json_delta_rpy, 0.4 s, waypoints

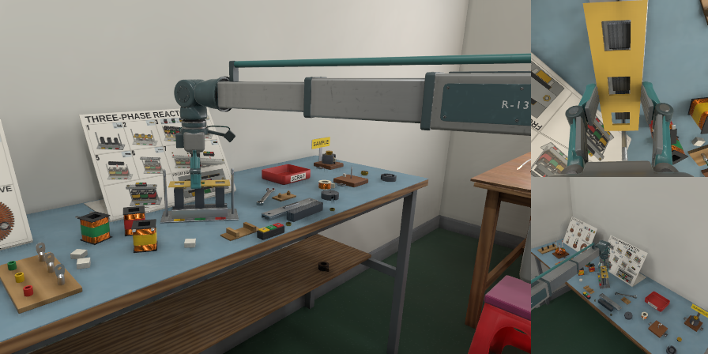R 901 217 101, 0 0 -100, -82 57 0, 51. Base. Camera 43 772 384, 70 -66 -26, -68 -73 1

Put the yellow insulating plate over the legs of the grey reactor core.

{"arm": {"position": {"x": -1.6, "y": 4.2, "z": -12.0}, "grip": 0.40}, "base": {"forward": -0.6, "left": 0.0, "turn_left": 0.0}}
